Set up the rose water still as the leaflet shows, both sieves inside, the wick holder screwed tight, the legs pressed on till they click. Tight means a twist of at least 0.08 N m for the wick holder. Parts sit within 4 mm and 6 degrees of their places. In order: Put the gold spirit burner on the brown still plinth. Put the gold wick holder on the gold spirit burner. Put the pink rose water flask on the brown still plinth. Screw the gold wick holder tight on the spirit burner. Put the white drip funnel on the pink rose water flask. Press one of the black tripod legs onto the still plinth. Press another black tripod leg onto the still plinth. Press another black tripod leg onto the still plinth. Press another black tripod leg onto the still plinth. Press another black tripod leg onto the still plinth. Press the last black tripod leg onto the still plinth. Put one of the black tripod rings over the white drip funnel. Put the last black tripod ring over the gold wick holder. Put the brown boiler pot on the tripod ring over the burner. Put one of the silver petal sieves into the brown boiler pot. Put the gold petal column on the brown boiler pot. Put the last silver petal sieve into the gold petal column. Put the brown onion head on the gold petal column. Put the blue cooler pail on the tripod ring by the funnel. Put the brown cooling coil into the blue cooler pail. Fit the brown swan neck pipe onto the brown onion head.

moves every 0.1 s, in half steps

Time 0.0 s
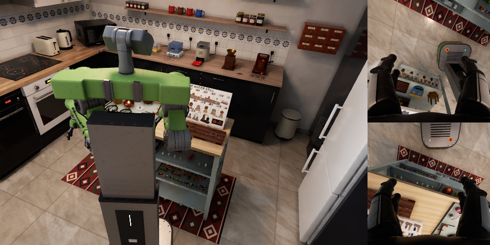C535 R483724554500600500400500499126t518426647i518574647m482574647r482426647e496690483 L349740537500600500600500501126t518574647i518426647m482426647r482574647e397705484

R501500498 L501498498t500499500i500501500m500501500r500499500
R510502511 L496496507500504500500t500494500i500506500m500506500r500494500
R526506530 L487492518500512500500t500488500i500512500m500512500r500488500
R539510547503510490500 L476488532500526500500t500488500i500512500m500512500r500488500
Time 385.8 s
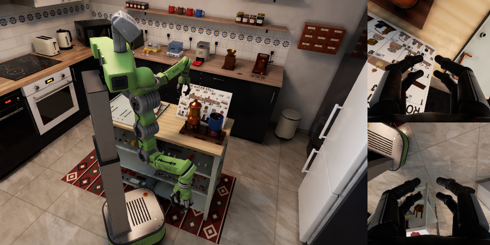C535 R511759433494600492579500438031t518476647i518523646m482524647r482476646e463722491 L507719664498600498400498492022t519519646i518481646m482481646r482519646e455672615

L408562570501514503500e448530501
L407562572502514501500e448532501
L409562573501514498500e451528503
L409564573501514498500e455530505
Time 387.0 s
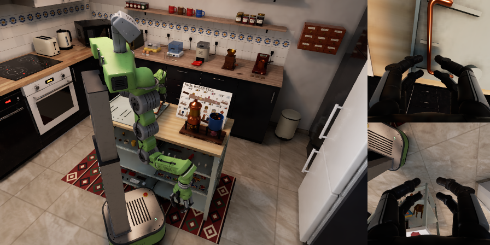C535 R511759433494600492579500438031t518476647i518523646m482524647r482476646e464723490 L461761697500600499401500516022t519519646i518481646m482481646r482519646e436688629

L501534505
L502516504
hold
hold
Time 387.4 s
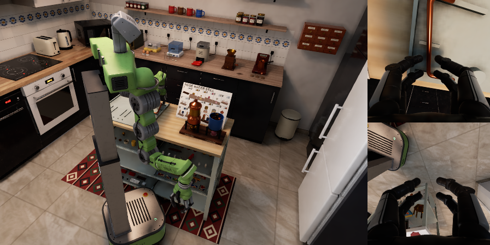C535 R511759433494600492579500438031t518476647i518523646m482524647r482476646e464723490 L461763697500600500401500516022t519519646i518481646m482481646r482519646e436690629

L501520505
L501534505
L502540504
L504536505
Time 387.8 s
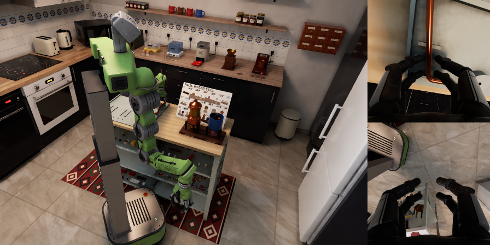C535 R511759433494600492579500438031t518476647i518523646m482524647r482476646e464723490 L461769697500600500401500516022t519519646i518481646m482481646r482519646e436691630

L502526504
hold
hold
hold
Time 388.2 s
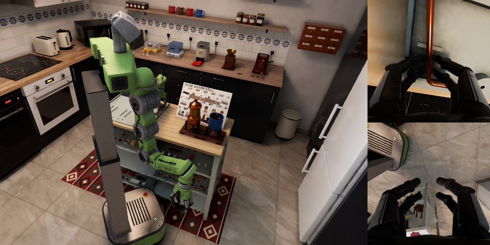C535 R511759433494600492579500438031t518476647i518523646m482524647r482476646e464723490 L461770697500600500401500516022t519519646i518481646m482481646r482519646e436692630

Lt500498500i500502500m500502500r500498500
Lt500496500i500504500m500504500r500496500
hold
Lt500496500i500504500m500504500r500496500
Lt500496500i500504500m500504500r500496500
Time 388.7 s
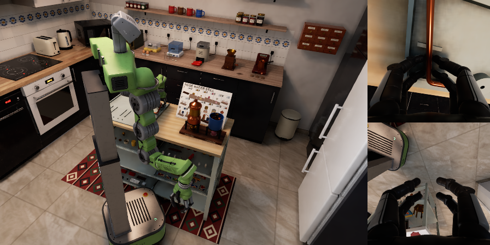C535 R511759433494600492579500438031t518476647i518523646m482524647r482476646e464723490 L461770697500600500401500516014t519515646i518485646m482485646r482515646e436692630

Li500504500m500504500r500496500
Lt500496500i500504500m500504500r500496500
Lt500501500i500501500m500501500r500499500
Lt500494497i500509496m500509496r500491496
Lt500488494i500518491m500518491r500482491
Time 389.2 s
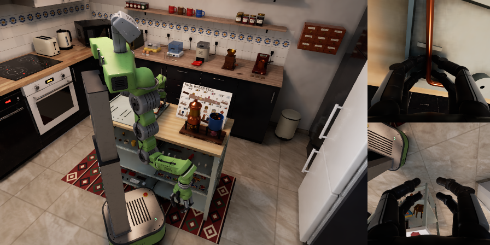C535 R511759433494600492579500438031t518476647i518523646m482524647r482476646e464723490 L461770697500600500401500516010t519513646i518487647m482488647r482513647e436692630

Lt500483492i500524487m500524487r500476487
Li500522489m500523489
Lm500522489r500478489
Lt500485493
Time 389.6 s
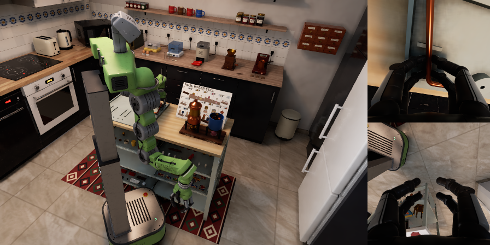C535 R511759433494600492579500438031t518476647i518523646m482524647r482476646e464723490 L461770697500600500401500516006t519511645i518489645m482489645r482511645e436692630

hold
R505500503 L503502507
R525492497 L503488507
R548486490499498502500 L502468504
R568482485491484511500 L508446491
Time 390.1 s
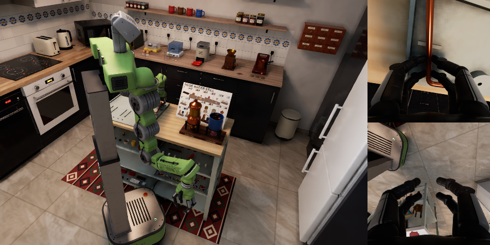C535 R515758432493599492579500439031t518476647i518523646m482524647r482476646e467723487 L461767697500600500401500516006t519511645i518489645m482489645r482511645e436691629

R582480484485468521500 L515430476501506498500
R600474481480458530500 L523424458499528495500
R613470480476452532500 L527422444499552490500
R620468487475450534500 L535422430500564488500
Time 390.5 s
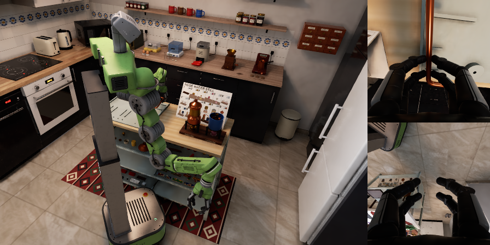C535 R535753426479595475592510461031t518476647i518523646m482524647r482476646e485719480 L465751689504600501406504534006t519511645i518489645m482489645r482511645e434689620

R620466498475448534500 L541422422498568487500
R606462529473448533500 L545430422496568488500
R585462561471446532500 L547442430494568487500e495490455
R556468581468444525500 L546458439493570489500e501502472
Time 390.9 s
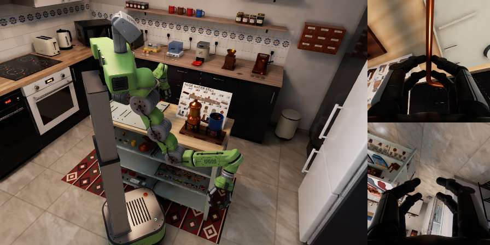C535 R556746430471581450595530493031t518476647i518523646m482524647r482476646e502712482 L474735672513599497432511573006t519511645i518489645m482489645r482511645e432686609

R530474586465444516500 L547470446491570488500e504498482
R509482590464442509500 L548478452489570487500e509490489
R500484592464442506500e453526527 L550484453489570487500e511490493
R494486599463442503500e406530534 L552494452491568488500
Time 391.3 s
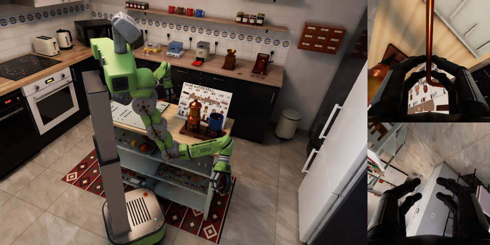C535 R561740447490563423589540522031t518476647i518523646m482524647r482476646e492718494 L484729661517597485476519595006t519511645i518489645m482489645r482511645e435685609

R489486606463440503500 L555504452494568487500
R480488614463440503500 L558516451495568485500
R477486619463442503500 L559528449496566484500
R471488625465444504500 L551532458498558485500
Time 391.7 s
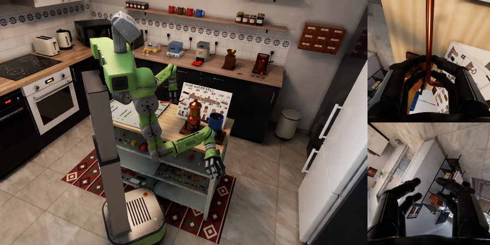C535 R559736470525541412573551545031t518476647i518523646m482524647r482476646e473722497 L495732650516595473525522594006t519511645i518489645m482489645r482511645e439684609

R468490626465446504500 L540530468499550486500
R465492626465446504500 L532526478500534488500
R462492624466446505500 L525524482500520493500
R458494622466446505500 L514514492
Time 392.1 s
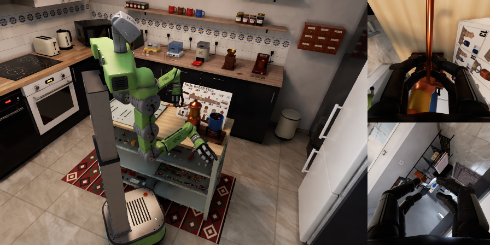C535 R552733496557522421551566555031t518476647i518523646m482524647r482476646e463723493 L502737643515594468551520584006t519511645i518489645m482489645r482511645e442685608

R455496620466446505500
R453500619465444504500
R451502620465444504500
R447506618467446501500
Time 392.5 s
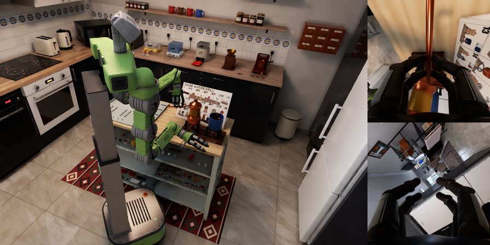C535 R543731521584507446527581552031t518476647i518523646m482524647r482476646e459723488 L502737643516594468552519583006t519511645i518489645m482489645r482511645e442686608

R446506615469448497500
R445510614469452493500
R443512613472454488500
R440514611473454486500
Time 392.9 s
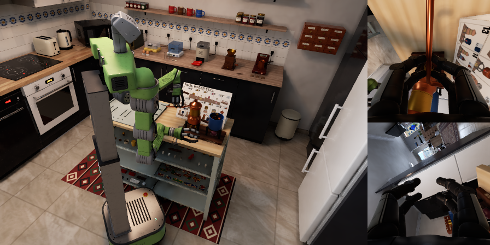C535 R532732546597494477516590540031t518476647i518523646m482524647r482476646e461723487 L502737643516594469552519583006t519511645i518489645m482489645r482511645e442686608

R438516610472452488500
R434518608472452488500 L502504504
R433520607473454486500
R431522606475454487500
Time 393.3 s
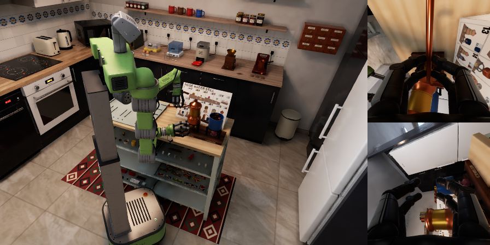C535 R518734569598482511514595527031t518476647i518523646m482524647r482476646e462723490 L502737643516594469552519583006t519511645i518489645m482489645r482511645e442686608

R430524603472454488500
R429526602472452488500
R431526601471450487500
R433524602468448487500
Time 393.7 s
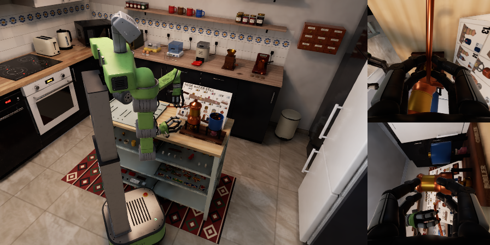C535 R502738591586479546517598513031t518476647i518523646m482524647r482476646e461723494 L502737643516594469552519583006t519511645i518489645m482489645r482511645e442686608

R435522603468444487500
R439522601466442486500
R445522598467442485500
R450520598471450487500
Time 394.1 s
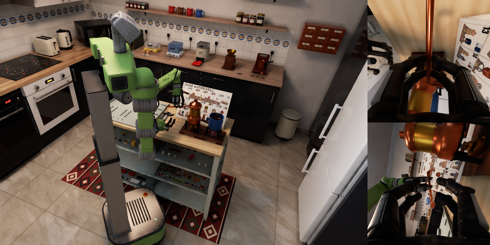C535 R488741612560485578526596499031t518476647i518523646m482524647r482476646e461723494 L502737643516594469552519583006t519511645i518489645m482489645r482511645e442686608

R453520600477464491500
R460516600488480497500
R472514596
R492510579
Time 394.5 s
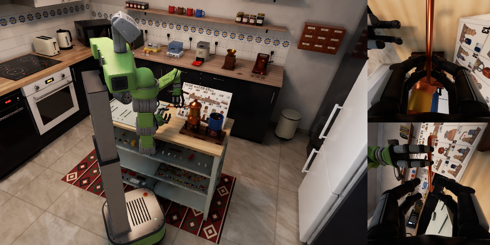C535 R479744632546490588531595495031t518476647i518523646m482524647r482476646e460722508 L502737643516594469552519583006t519511645i518489645m482489645r482511645e442686608

R505506557
R510504530
R507504511497498501500
hold
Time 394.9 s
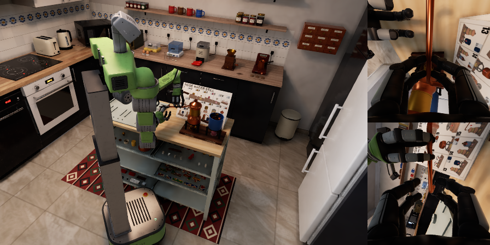C535 R479744639545491589531595494031t518476647i518523646m482524647r482476646e459720516 L502737643516594469552519583006t519511645i518489645m482489645r482511645e442686608

hold
hold
hold
R500504507
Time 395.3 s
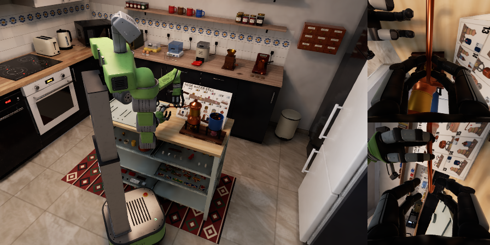C535 R479744639545491589531595494031t518476647i518523646m482524647r482476646e459720515 L502737643516594469552519583006t519511645i518489645m482489645r482511645e442686608

R499506509
hold
hold
hold
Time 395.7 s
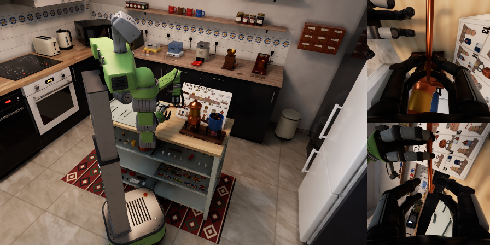C535 R479744640545491589531595494031t518476647i518523646m482524647r482476646e459720516 L502737643516594469552519583006t519511645i518489645m482489645r482511645e442686608

R510506515497498501500
R518506528496496500500
R524502538
R523502542
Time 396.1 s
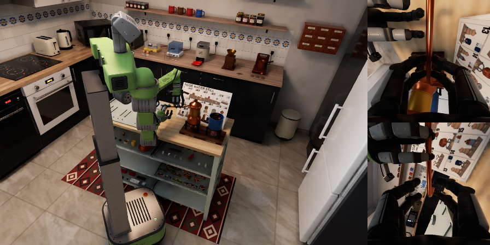C535 R482744645543492590531595493031t518476647i518523646m482524647r482476646e460719520 L502737643516594469552519583006t519511645i518489645m482489645r482511645e442686608

R520502540
R515504533
R509504520
hold
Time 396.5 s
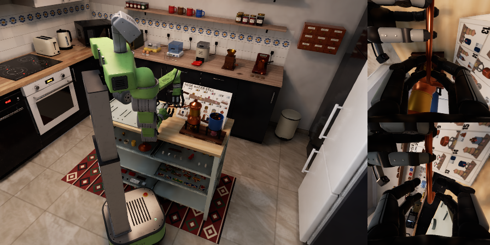C535 R485744650543493590531595493031t518476647i518523646m482524647r482476646e460716527 L502737643516594469552519583006t519511645i518489645m482489645r482511645e442686608

hold
hold
hold
hold
Rt500505500i500496500m500495500r500505500
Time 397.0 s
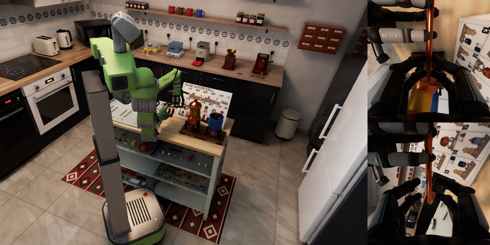C535 R485744650543493590531595493031t518476647i518523646m482524647r482476646e461716526 L502737643516594469552519583006t519511645i518489645m482489645r482511645e442686608

hold
Rt500505500i500496500m500494500
Rt500505500i500496500m500494500r500505500
Rt500505500i500496500m500494500r500505500
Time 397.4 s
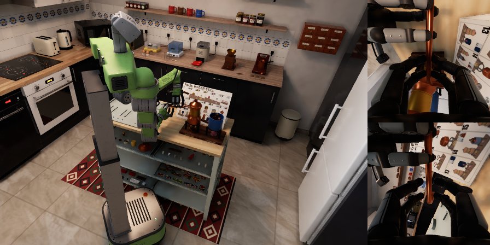C535 R485744650543493590531595493019t518483647i518519646m482517647r482482646e460716526 L502737643516594469552519583006t519511645i518489645m482489645r482511645e442686608

Rt500505500i500496500m500494500
Rt500505500i500496500m500494500r500505500
Rt500505500i500496500m500494500r500505500
Rt500505500i500496500m500497499
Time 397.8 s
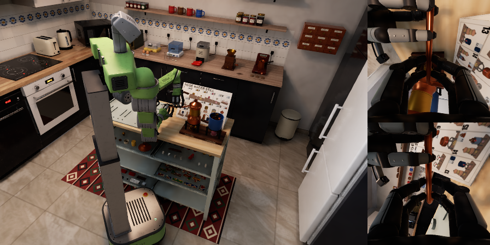C535 R485744650543493590531595492010t518488647i518514646m482513648r482487647e460716526 L502737643516594469552519583006t519511646i518489645m482489645r482511645e442686608

Rt500499500i500496500m500499499r500501500
R501506503499500502500t500502499i500499499m500496498r500502499
Rt500505498i500495498m500491497r500506498
Ri500496498
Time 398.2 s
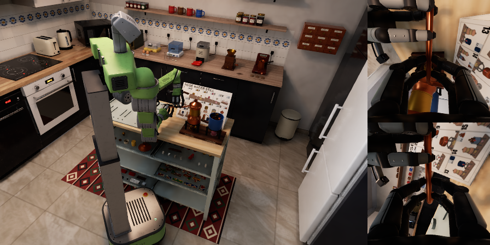C535 R485744650543493590531595492008t518488647i518513646m482512647r482488647e460716526 L502737643516594468552519583006t519511645i518489645m482489645r482511645e442686608

R501504505m500492498
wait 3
Rt500509496i500490496m500487494r500511495
Rt500514493i500482492m500479490r500519491
Rt500518491i500477489m500473486r500524487
hold
hold
Rr500523488 Lt500492497i500511496m500511496r500488496
Lt500501500i500501500m500501500r500499500
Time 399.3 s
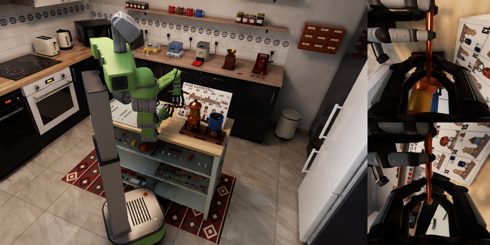C535 R485744650543493590531595492006t518490646i518512646m482511647r482489646e460716526 L502737643516594469551519583007t519511646i518489646m482489645r482511646e442686608

Li500499500m500499500r500501500
Lt500501500i500499500m500499500r500501500
Lt500501499i500498499m500498499r500501499
Lt500502499i500498499m500498499r500502499
Lt500507500i500493500m500493500r500507500
